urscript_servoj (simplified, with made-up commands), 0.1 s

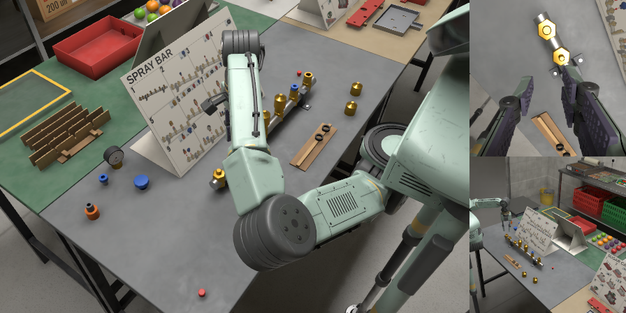R joints -80 111 61 123 -124 -101 68, 552 63 162, 0 0 -100, 86 -50 0, 33. Torso joints 621. Base. Camera 188 603 830, 38 -55 -75, -82 -57 0
servoj([-1.3991, 1.9315, 1.0617, 2.1540, -2.1609, -1.7564, 1.1922])
rq_move(185)
set_torso([0.621])
set_base([0.000, 0.000, 0.0000])

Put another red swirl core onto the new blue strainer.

servoj([-1.3969, 1.9330, 1.0628, 2.1539, -2.1609, -1.7559, 1.1907])
set_base([-0.002, 0.024, 0.0001])
